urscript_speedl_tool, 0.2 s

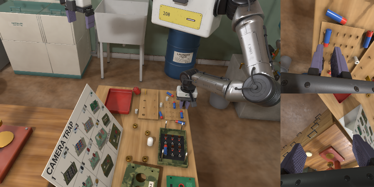R -233 331 872, 0 100 0, 84 0 -55, 94. L 255 721 810, 0 100 0, -100 0 7, 19. Base. Camera 803, 3 63 78, 100 -4 0

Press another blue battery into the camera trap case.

speedl(in_tool([0.000, 0.000, 0.000, 0.00, 0.00, 0.00]), a=5) # right
rq_move(0) # right
speedl(in_tool([-0.005, 0.004, 0.101, 0.00, 0.00, 0.00]), a=5) # left
rq_move(203) # left
set_base([0.000, 0.000, 0.00])
